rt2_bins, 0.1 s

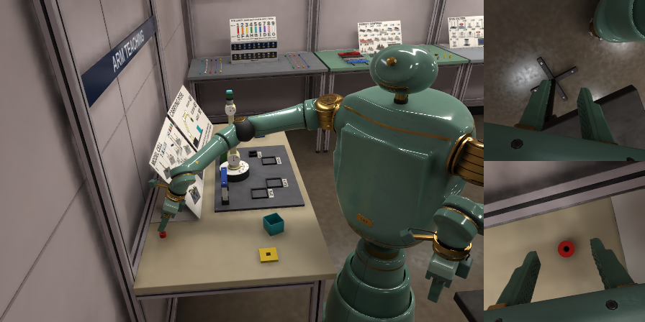R 625 -499 913, 37 -26 -89, -60 -80 -1, 60. L 333 305 1050, -1 0 -100, -98 -21 1, 33. Base. Camera 1003 485 1727, -53 -69 -50, -78 62 -5

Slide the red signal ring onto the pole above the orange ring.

0 129 127 120 128 128 128 117 128 128 128 128 128 128 180 128 128 128
